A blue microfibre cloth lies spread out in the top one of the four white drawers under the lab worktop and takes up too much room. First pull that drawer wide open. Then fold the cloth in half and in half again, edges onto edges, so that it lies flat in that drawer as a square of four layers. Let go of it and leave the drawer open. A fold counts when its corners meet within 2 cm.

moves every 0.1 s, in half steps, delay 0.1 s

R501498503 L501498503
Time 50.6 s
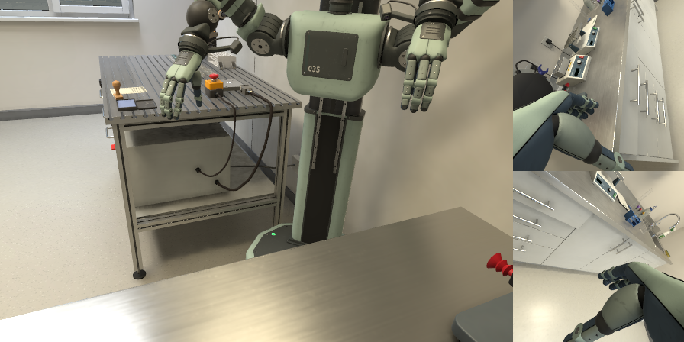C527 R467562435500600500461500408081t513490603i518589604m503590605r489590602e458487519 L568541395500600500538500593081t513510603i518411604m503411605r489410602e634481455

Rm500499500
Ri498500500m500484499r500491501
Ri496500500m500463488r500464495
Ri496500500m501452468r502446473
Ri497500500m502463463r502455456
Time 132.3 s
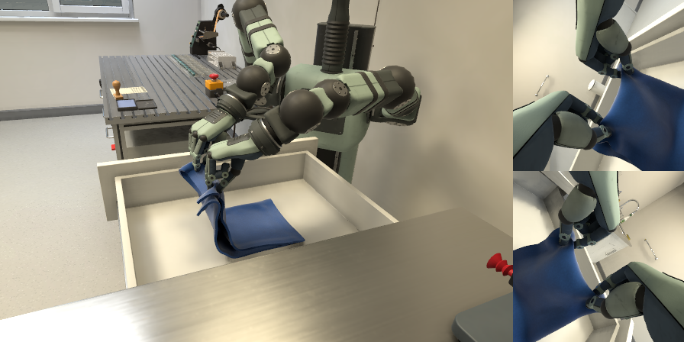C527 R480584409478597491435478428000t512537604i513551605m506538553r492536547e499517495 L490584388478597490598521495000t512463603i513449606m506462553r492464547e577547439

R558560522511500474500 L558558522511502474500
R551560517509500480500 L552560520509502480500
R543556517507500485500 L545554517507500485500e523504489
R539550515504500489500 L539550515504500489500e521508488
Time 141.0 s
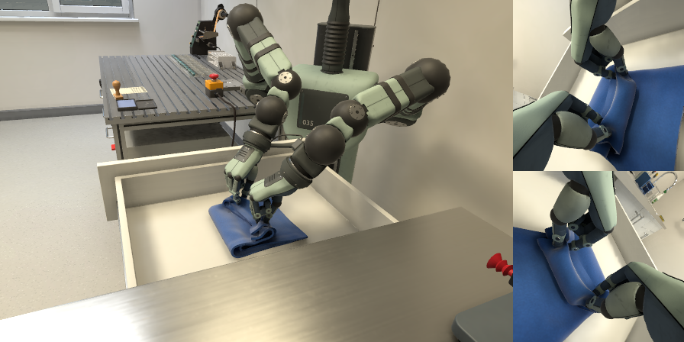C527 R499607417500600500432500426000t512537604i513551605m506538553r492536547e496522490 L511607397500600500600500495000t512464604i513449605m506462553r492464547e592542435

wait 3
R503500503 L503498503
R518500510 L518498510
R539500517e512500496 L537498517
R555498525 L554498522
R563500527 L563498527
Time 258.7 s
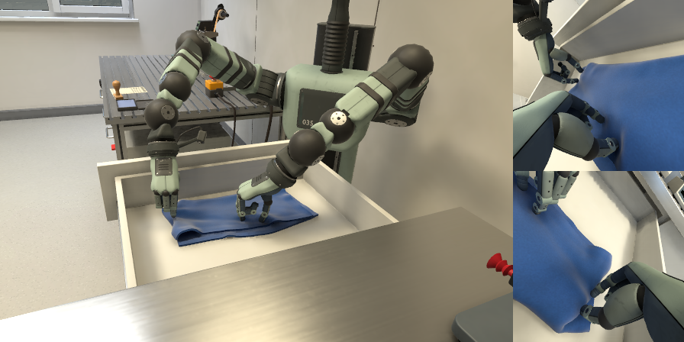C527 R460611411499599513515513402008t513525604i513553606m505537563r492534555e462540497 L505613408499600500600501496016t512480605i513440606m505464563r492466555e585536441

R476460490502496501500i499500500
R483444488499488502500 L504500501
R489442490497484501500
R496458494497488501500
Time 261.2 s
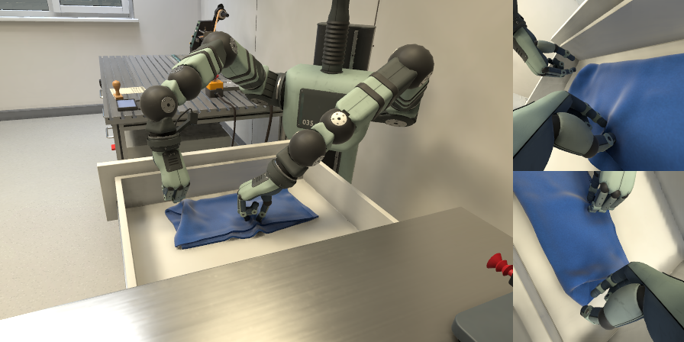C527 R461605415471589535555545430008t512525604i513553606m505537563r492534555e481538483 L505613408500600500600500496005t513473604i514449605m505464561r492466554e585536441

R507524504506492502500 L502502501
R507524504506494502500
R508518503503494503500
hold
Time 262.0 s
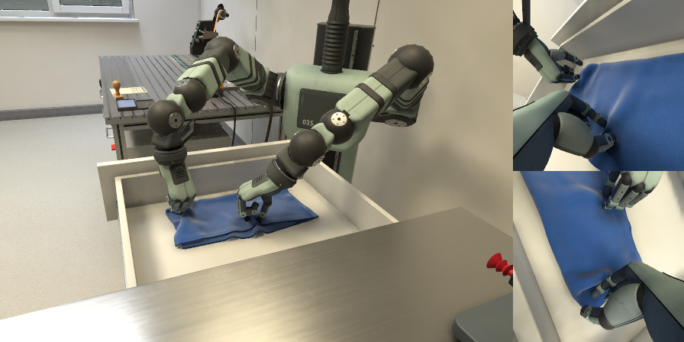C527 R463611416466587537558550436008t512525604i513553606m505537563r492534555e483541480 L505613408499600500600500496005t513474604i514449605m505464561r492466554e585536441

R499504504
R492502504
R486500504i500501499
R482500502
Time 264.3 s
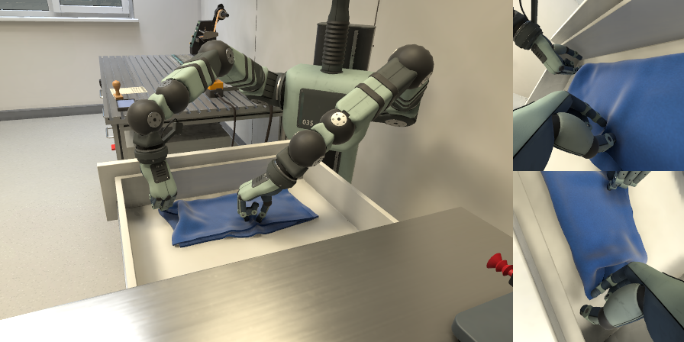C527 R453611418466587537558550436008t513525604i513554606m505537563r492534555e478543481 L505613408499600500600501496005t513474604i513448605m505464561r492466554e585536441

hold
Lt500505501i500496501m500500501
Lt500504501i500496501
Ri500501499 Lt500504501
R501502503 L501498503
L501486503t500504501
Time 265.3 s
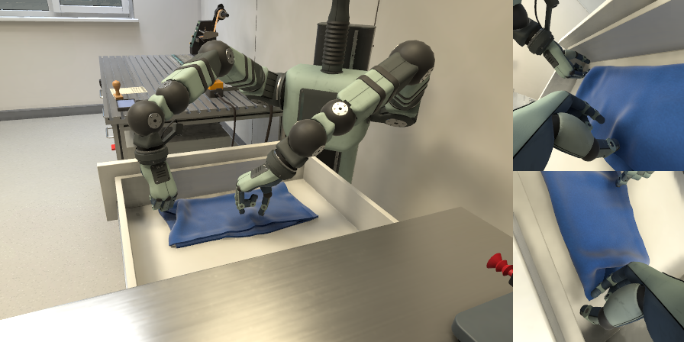C527 R453612418466587537558550436007t513525604i513553604m505537563r492534555e478543481 L503607406498600499600502498016t512481605i513441606m505464563r492466555e585534442

Ri499502501 L426486469495474526500
L420496467495472526500
Ri499503501 L420500467495470528500
L422500468495470528500
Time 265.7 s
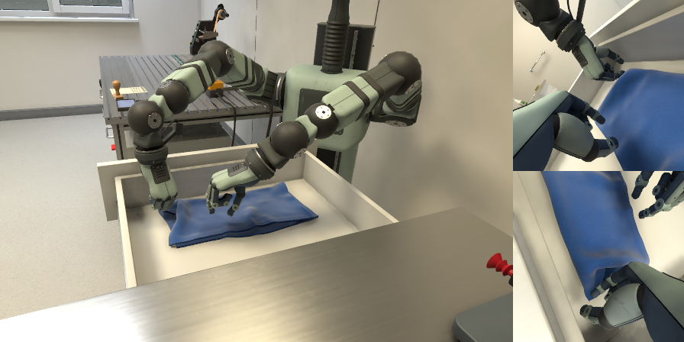C527 R453612418466587537558550436007t513525604i513552605m505537563r492534555e478543481 L486604400480598495597520516014t512479604i513442606m505464563r492466555e579540441

L426498469495472526500
L435498474495476521500
Ri499504501 L451500482496482518500
L472500489496490511500
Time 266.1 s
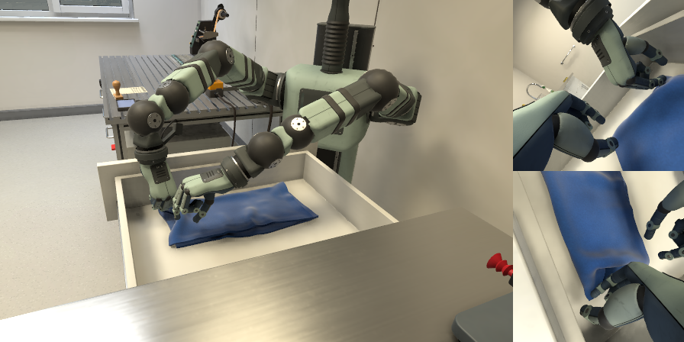C527 R453612418466587537558550436007t513525604i513553605m505537563r492534555e478543481 L471604393466593487587537532014t512479604i513442606m505464563r492466555e570550442

hold
L498498499499498502500
hold
hold
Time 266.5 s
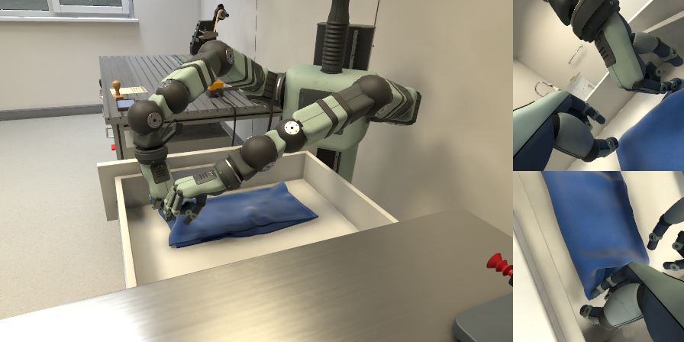C527 R453612418466587537558550436008t513525604i513553606m505537563r492534555e478543481 L468604392463592485585540535014t512479604i513442606m505464563r492466555e567553442

L497512497
L490524492497500501500
Ri499504500 L486530491
L490524492
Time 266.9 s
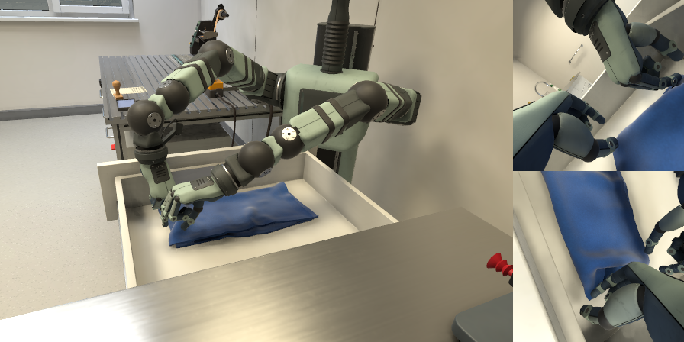C527 R452612418466587537558550436008t513525604i513553606m505537563r492534555e478543481 L466607391463591484585541535014t512479604i513442606m505464563r492466555e565556442

L497518497
L502512501
Ri499505501 L506508496
L508506490
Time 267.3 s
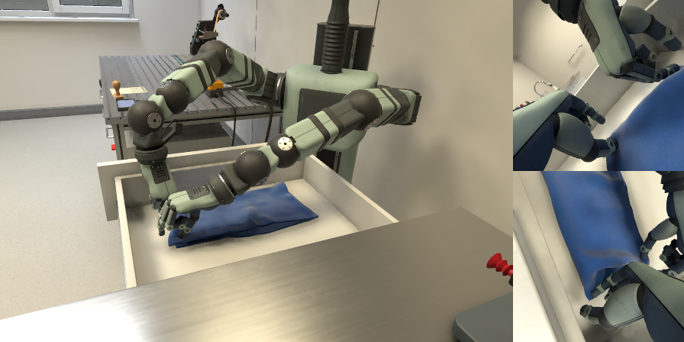C527 R452612418466587537558550436008t513525604i513553605m505537563r492534555e478543481 L465611390462591484585541534014t512479604i513442606m505464563r492466555e563561443

L510504484
L512502483
L513504481t499501501
L512504483
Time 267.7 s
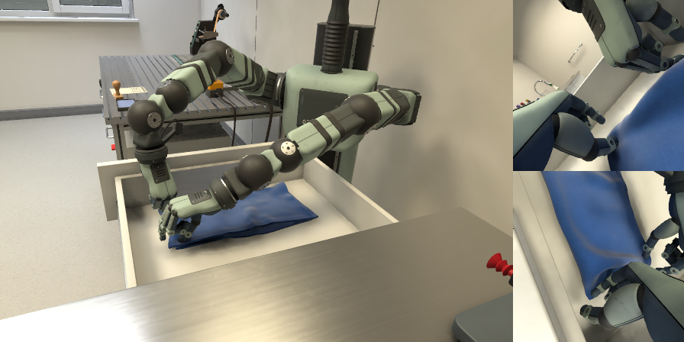C527 R452612418466587537558550436008t513525604i513554605m505537563r492534555e478543481 L467611387462591484585541534012t514478604i513442606m505464563r492466555e563564442

R501502503502500501500 L507504492t498502501
Lt496504501
Ri499502501 Lt495504501
Lt495505501
Lt494505501
Lt494506500
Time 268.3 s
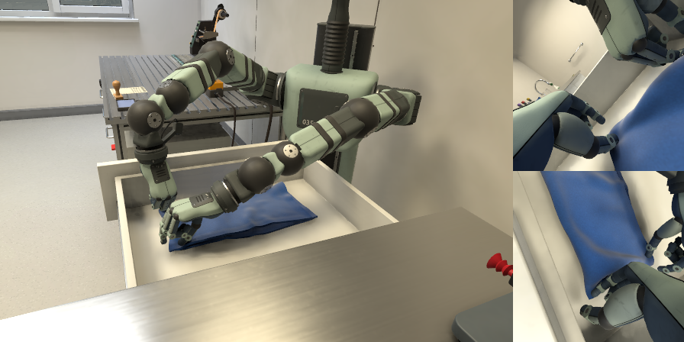C527 R453612418466587537558550436008t513525604i512555606m505537563r492534555e479544481 L467612385462591484585541534011t515477605i513442606m505464563r492466555e563566442

R501502503 L503502503t494506500
R499500502i500501500 L503500505t494506500
R497494501 L503498505t494506500
R496486501i500501499 L503496503t495506500
R492476497 L504488501t496506500
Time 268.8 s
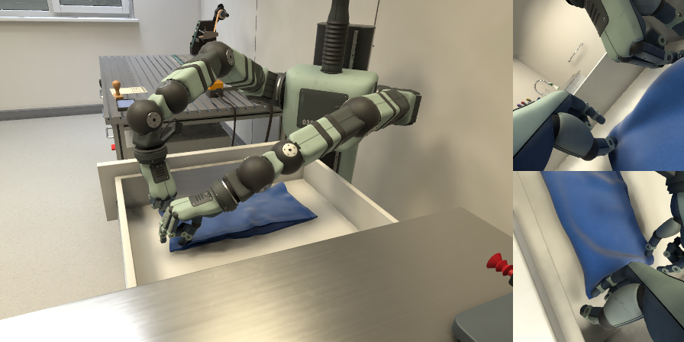C527 R452611418467587537558550436008t513525604i513555606m505537563r492534555e479544481 L467611386462591484585541534012t512478604i513442606m505464563r492466555e563565442

R492460491498500499500i500500499 L509470499
R492450485497502497500i500499500 L518452498501502498500t500503501
R496456480490508492500e496530486 L546450496503512492500t503499500
R504470476482516485500e487524496 L575460496504524487500t504496500
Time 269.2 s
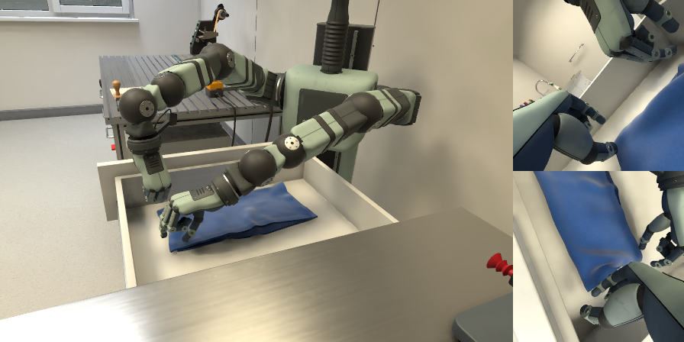C527 R450604416468587536558549435008t513525604i513555605m505537563r492534555e479545480 L468606385463592484585540534018t508483604i513442606m505464563r492466555e564561442

R506480475477520482500 L593472493506528483500
R506484477476518483500 L592478497506528483500t502497500
R506488483479514487500 L571482501504524487500
R504490489486510491500 L551486500503516491500
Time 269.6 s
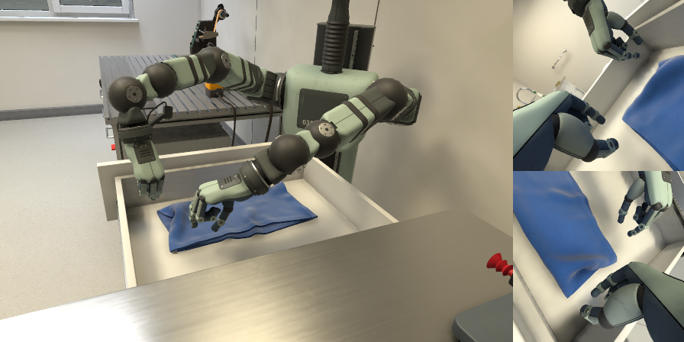C527 R451600410482595526555532423008t513525604i513554605m505537563r492534555e476547481 L485600383472596493594529520015t512480605i513442606m505464563r492466555e575552437

R504494495493506496500 L527494503502508494500
R502498501497502497500
L503500503
hold
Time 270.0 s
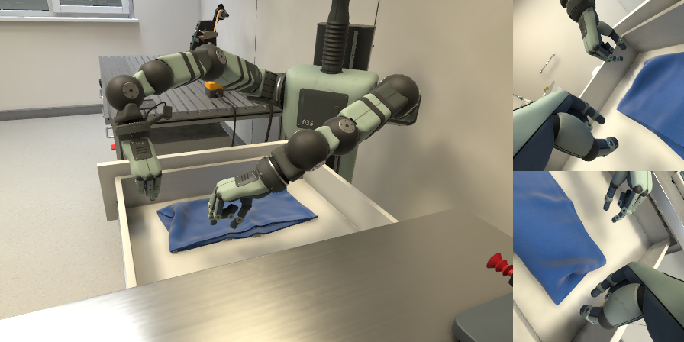C527 R451599408487597521552524418008t513525604i513554605m505537563r492534555e473546483 L491599383476597497596525513014t512479605i513442606m505464563r492466555e579551436

hold
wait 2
R505498504
hold
hold
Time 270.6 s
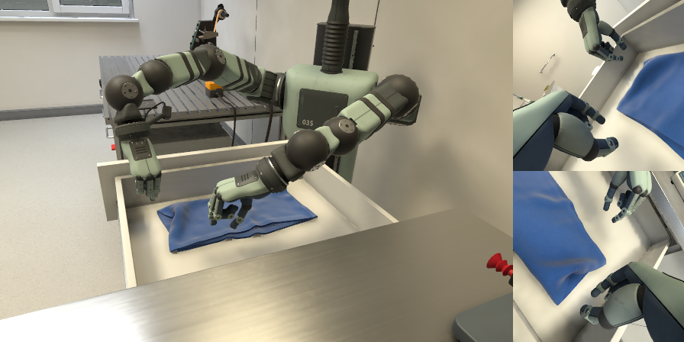C527 R451599408488597521552524418008t513525604i513554605m505537563r492534555e473546483 L491599383476597497596524513014t512479605i513442606m505464563r492466555e579551436

hold
R508500503503498503500 L499502521499504502500
R515504501506496506500 L494504544499506504500
R522508499510494508500 L490506566500510506500e520474503
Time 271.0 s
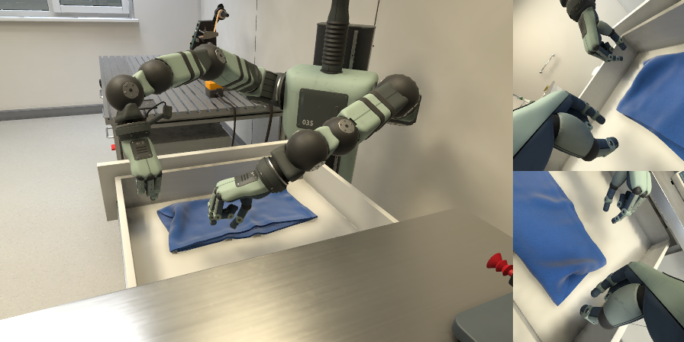C527 R452599408487597521552525419008t513525604i513554605m505537563r492534555e474546483 L491599384475597497596525512014t512479605i513442606m505464563r492466555e579550436

R523510499513494511500 L487508582499512508500e523474501
R526512498515492511500 L486512592499512510500
R528512497515492511500 L486514592499512510500
R525514500513494511500 L486516580499512508500
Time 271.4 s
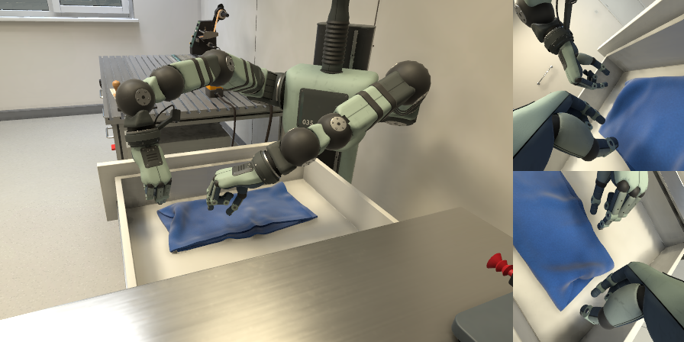C527 R456601407479593529554536424008t513525604i513554605m505537563r492534555e480549478 L488602400470595498595530505014t512479605i513442606m505464563r492466555e584543437

R521516501510496508500 L490520562501510504500
R518520504505498504500 L494528542
R517524506 L496532524
R510520508 L500530513
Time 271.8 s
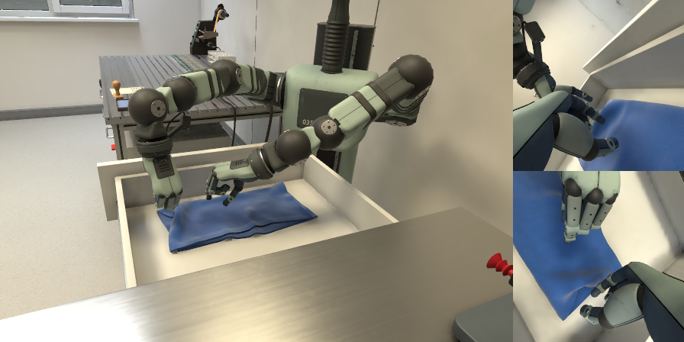C527 R460604406473590535555544429008t513525604i513554605m505537563r492534555e485553474 L486606413466594500594534499014t512479605i513442606m505464563r492466555e584541438

R506516506 L502522507499500502500
R503514503 L501514503
R503514503 L501510503
R501514503
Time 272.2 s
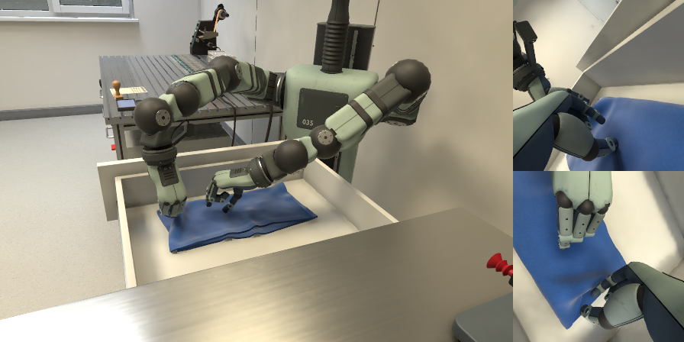C527 R461608407473590535554544429008t513525604i513554605m505537563r492534555e484551475 L485611415466594500594534499014t512479605i513442606m505464563r492466555e583543437

R501512504
R495510503
R489504501
R484502499
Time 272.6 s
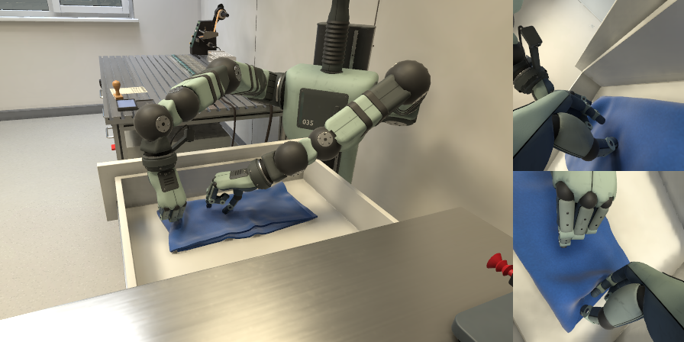C527 R461611407473590535554544429008t513525604i513554605m505537563r492534555e484553475 L485612415466594500594534499013t512479604i513442606m505464563r492466555e583544437

R484502499
R482502498 Lt501500500
R485500501
R491500503
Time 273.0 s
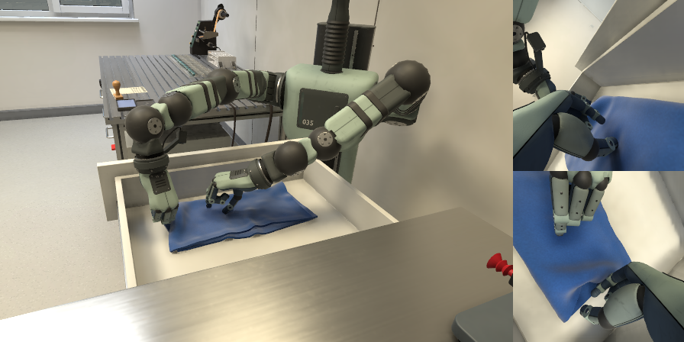C527 R457612405473590535555544429008t513525604i513554605m505537563r492534555e483560473 L485612415466594500594534499013t512479604i513442606m505464563r492466555e583544437

hold
hold
hold
hold
hold
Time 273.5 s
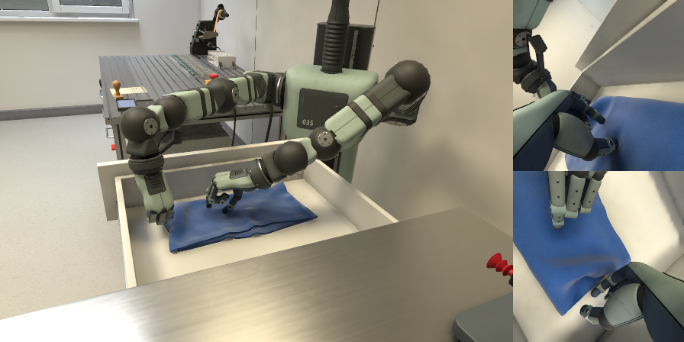C527 R455612405473590535555544429008t513525604i513554605m505537563r492534555e482564472 L485612415466594500594534499013t513478604i513442606m505464563r492466555e583544437

R503500509 Lt501501500
hold
Lt500501500
hold
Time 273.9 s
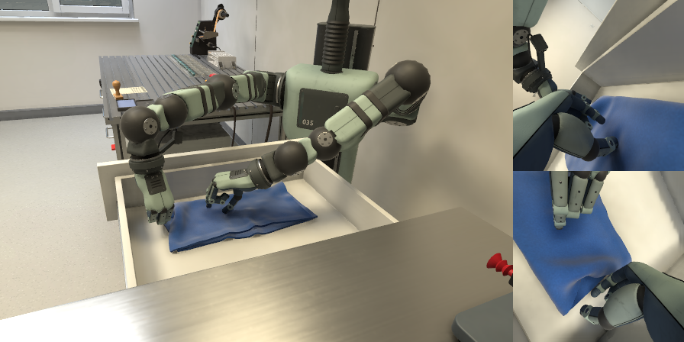C527 R455612405473590535555544429008t513525604i513554605m505537563r492534555e482562473 L485612415466594500594534499013t513479604i513442606m505464563r492466555e583544437

Lt500501500
R504496506500498500500
R504482512503496503500e503496499
R506470521505494504500e508476503 L502500501
R513474530503494503500e507446511 Lt500501501
R519486536e502432520
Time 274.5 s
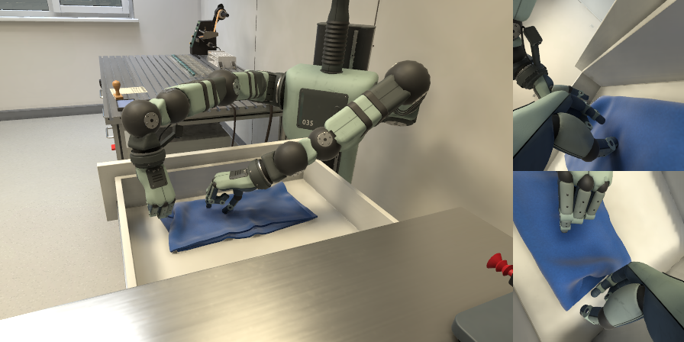C527 R455608407471589536556546431008t513525604i513554605m505537563r492534555e483559473 L485612415466594500594534499013t513479604i513442606m505464563r492466555e583544437

R520498534 L501502503
R515504524
R510512514
R506514506 Lt500502500
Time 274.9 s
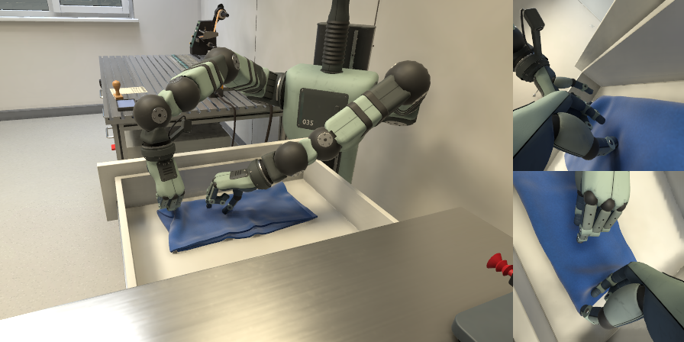C527 R459608413470588536556547432008t513525604i513554605m505537563r492534555e482547478 L485612415466594500594534499013t513478605i513442606m505464563r492466555e583544437

R503516505
R498514506
R492508506
R485502506
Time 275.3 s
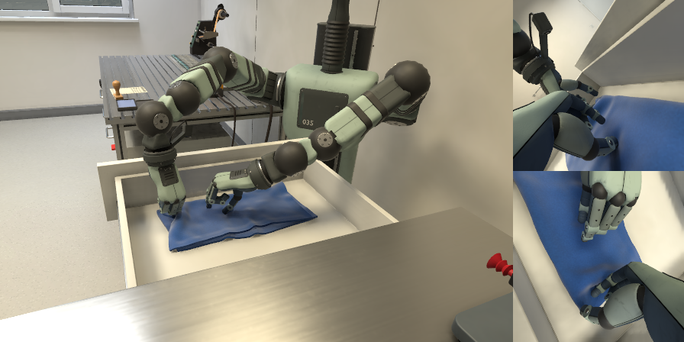C527 R459611413470588536556547432008t513525604i513554605m505537563r492534555e481547478 L485612415466594500594534499013t513479605i513442606m505464563r492466555e583544437

R484500505
R483500507
R484500509 Lt499503500
R484500511
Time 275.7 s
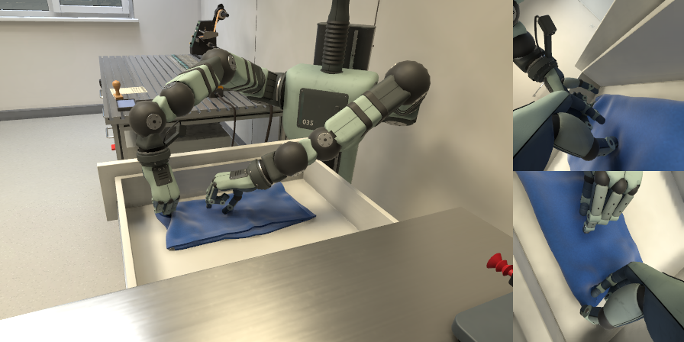C527 R455611414470588536556547432008t513525604i513554605m505537563r492534555e480548478 L485612415466594500594534499013t513478605i513442606m505464563r492466555e583544437

R484500511
R486500510i500499500 L502500501
R493500508
hold
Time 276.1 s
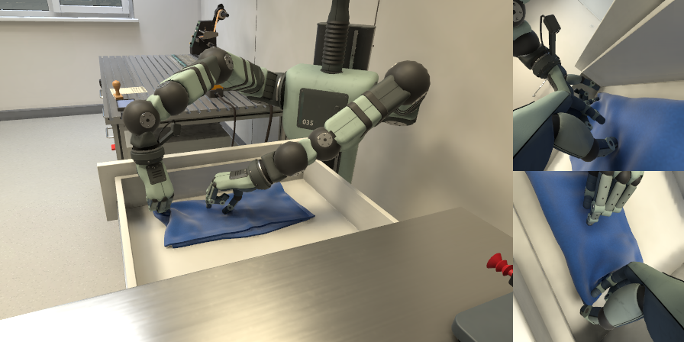C527 R452611416470588536556547432008t513525604i513553605m505537563r492534555e478547479 L485612415466594500594534499013t512479604i513442606m505464563r492466555e583544437

Ri499500500
R501500503
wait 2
R501502503
L502496501
Ri499501501 L502488501t500504501
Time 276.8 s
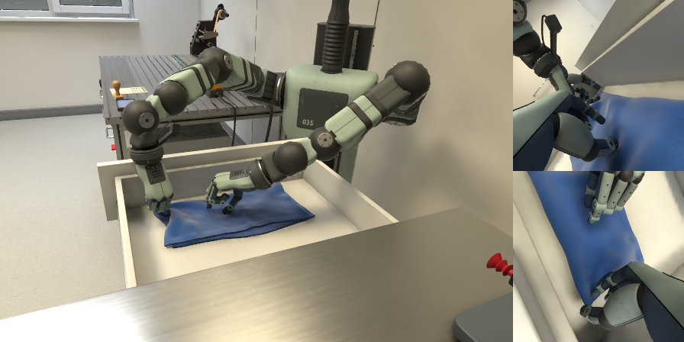C527 R452612416470588536556547432007t513525604i513553605m505537563r492534555e478547480 L485612415466594500594534499013t512479604i513442606m505464563r492466555e583544437

L499468497500498500500
Ri499502501 L494452492499494502500
L482456473499484504500t501499500
Ri499503500 L472476452498472506500t501497500
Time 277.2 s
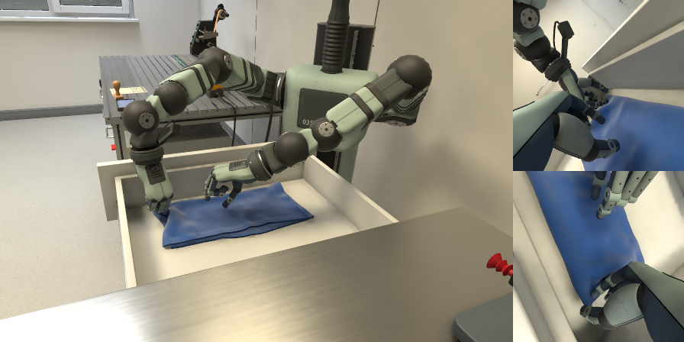C527 R452612416470588536556547432007t513525604i513552606m505537563r492534555e478547480 L484605413465594499594535502017t512482605i513442606m505464563r492466555e584541438

R501502503 L467490442499466508500
Ri499503500 L465492440499464508500
L465492440497464509500
Ri499504500 L462496445497466509500
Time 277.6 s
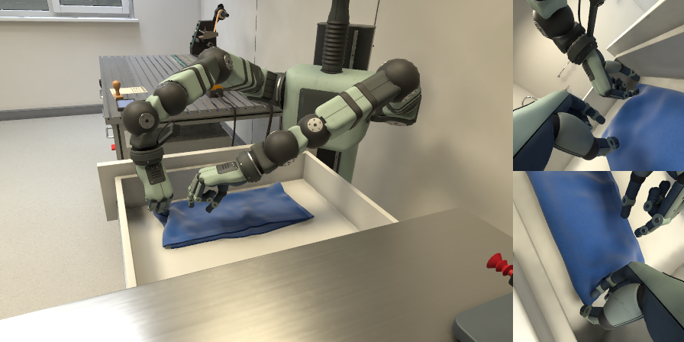C527 R452612416470588536556547432007t513525604i513552605m505537563r492534555e478547480 L477603401461592490589540524014t513479605i513442606m505464563r492466555e579543439

L453504452497466508500
L448514461499468504500
Ri499504501 L453516476497474503500
L467512485497482501500
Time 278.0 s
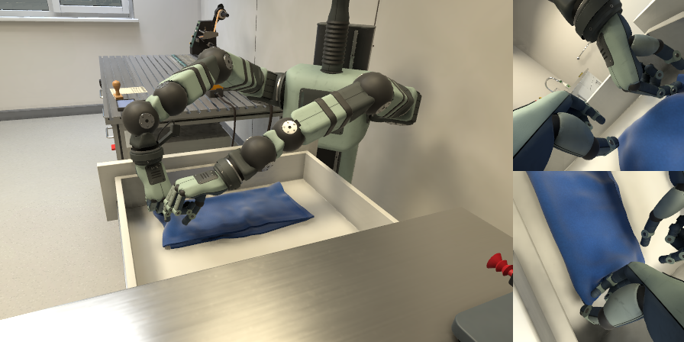C527 R451612416470588536556547432007t513525604i513553605m505537563r492534555e478547480 L467604391461590480579544542014t513479605i513442606m505464563r492466555e568551442

Ri499504501 L484506492497490501500
Ri499504501
hold
hold
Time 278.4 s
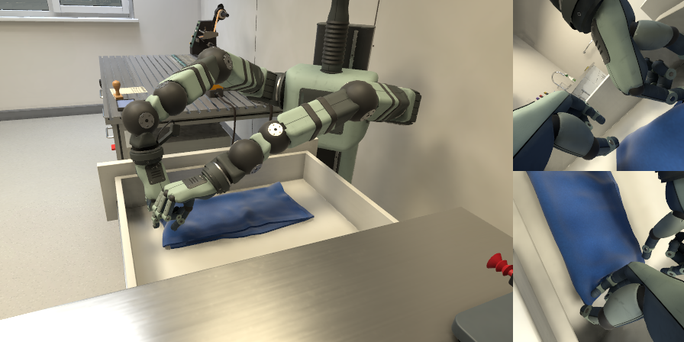C527 R451612416470588536556547432008t513525604i513553605m505537563r492534555e478547480 L463605389462589476576545547014t513479605i513442606m505464563r492466555e561557445

Ri499505501
L501500503
L494508500
L488518498
L487522496
L491520497
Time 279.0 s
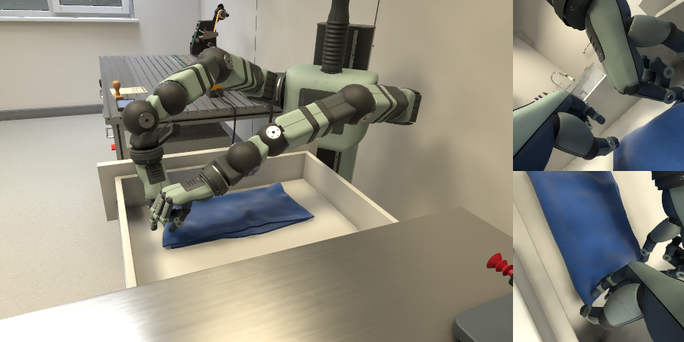C527 R451612416470588536556547432008t513525604i513553605m505537563r492534555e478547480 L461607389462589476576545546014t513479605i513442606m505464563r492466555e560560446

L496516499
L501512503
L504510499
L506510496502500501500t500500499
